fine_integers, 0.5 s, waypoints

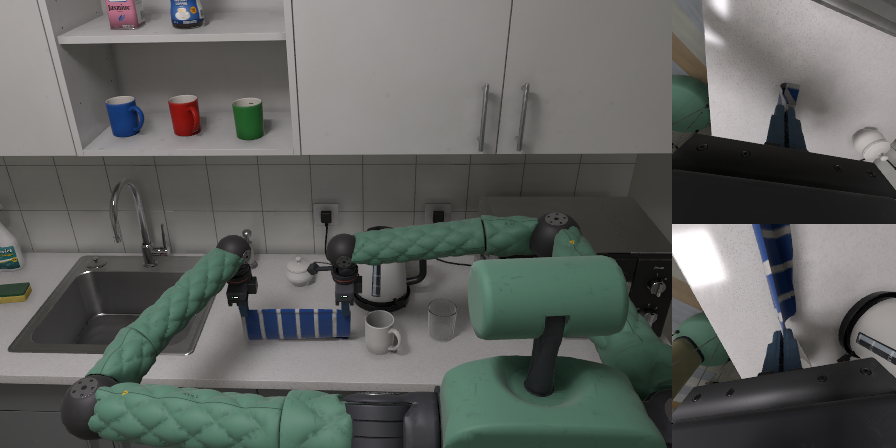R 670 335 1034, 15 1 -99, 99 2 15, 2. L 662 609 1033, 15 0 -99, 99 2 15, 2. Camera -633 254 2027, 87 7 -49, 6 -100 -3
66966,33535,103379,21234,21711,1714,230,66212,60860,103321,21136,21642,1574,242

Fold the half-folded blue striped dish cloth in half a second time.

74835,33681,108352,20302,20787,3331,0,74025,61006,108313,20292,20726,3245,0
